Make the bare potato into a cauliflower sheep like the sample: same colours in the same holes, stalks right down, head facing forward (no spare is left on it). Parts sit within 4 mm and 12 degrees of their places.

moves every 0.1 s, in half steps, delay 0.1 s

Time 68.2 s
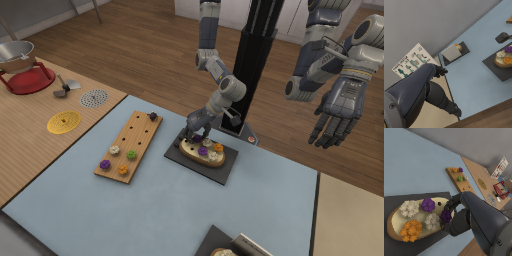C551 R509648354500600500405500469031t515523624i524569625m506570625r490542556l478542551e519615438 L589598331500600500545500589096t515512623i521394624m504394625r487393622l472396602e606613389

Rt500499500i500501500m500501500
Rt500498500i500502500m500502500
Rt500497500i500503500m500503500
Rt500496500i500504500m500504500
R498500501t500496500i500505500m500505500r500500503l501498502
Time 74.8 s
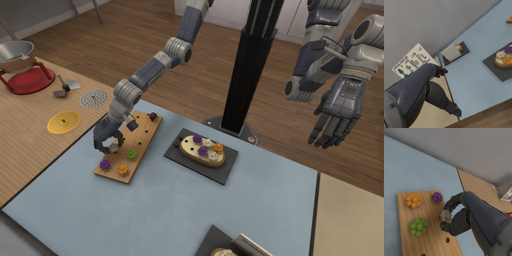C551 R430649344500600500413500451031t515523624i524568625m506569625r490540560l479539554e489600428 L589598331500600500545500589096t515512623i521394624m504394625r487393622l472396602e606613389

R552424500500506500500
R578440504500508500500
R597462506500508500500r499501499l500501499
R606482504502508499500
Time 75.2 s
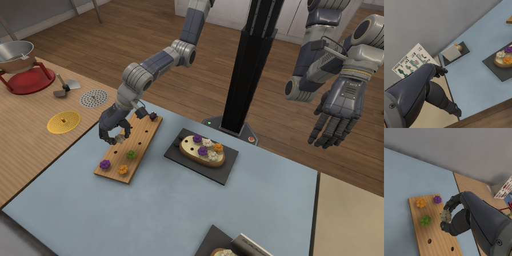C551 R442635344500600499411499455031t515523624i524568625m506569625r491541557l479540552e493602428 L589598331501600500545500589096t515512623i521394624m504394625r487393622l472396602e606613389

R609494502502508499500
R609500502502508499500r500502499l500501499
R609502502502508499500
R609500502500508500500
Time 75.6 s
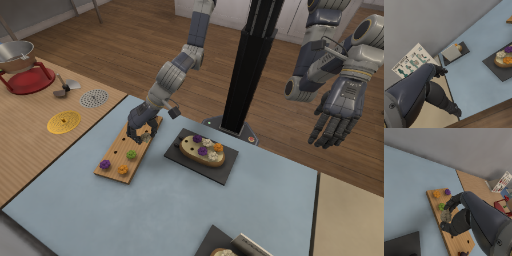C551 R466633344500600499408500460031t515523624i524568625m506569625r490542556l478542551e503607429 L589598331500600500545500589096t515512623i521394624m504394625r487393622l472396602e606613389

R608502505500506500500
R606504504502506499500
R603506504502508499500
R591508505500508500500
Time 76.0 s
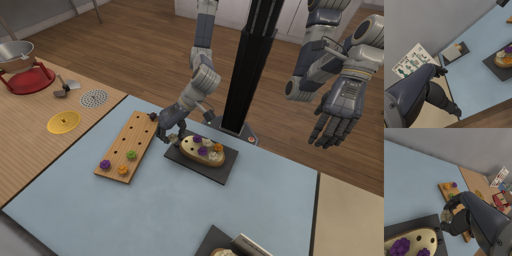C551 R489634344500600500406500465031t515523624i524568625m506569625r490543556l478542551e511609429 L589598331500600500545500589096t515512623i521394624m504394625r487393622l472396602e606613389

R574518504
R552526505502504499500
R528530505
R510524503
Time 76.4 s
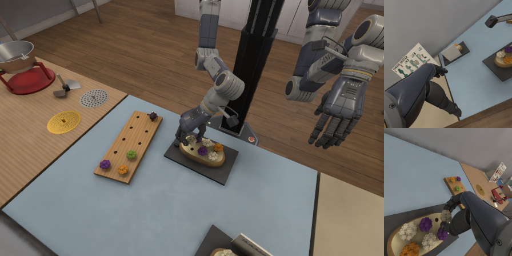C551 R504639345500600500405500469030t515523624i524568625m506569625r490543556l478542551e518609429 L589598331500600500545500589096t515512623i521394624m504394625r487393622l472396602e606613389

R501516502499500498500
R500506503
hold
hold
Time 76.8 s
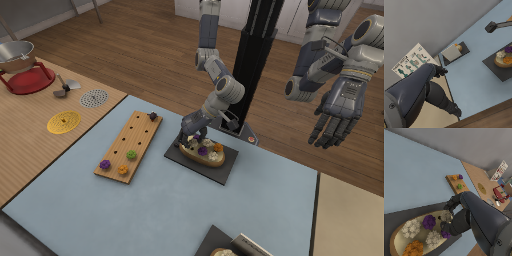C551 R505642345500600500405500469030t515523624i524568625m506569625r490543556l478542551e518609430 L589598330500600500545500589096t515512623i521394624m504394625r487393622l472396602e606613389

hold
hold
R498498501
R497498502
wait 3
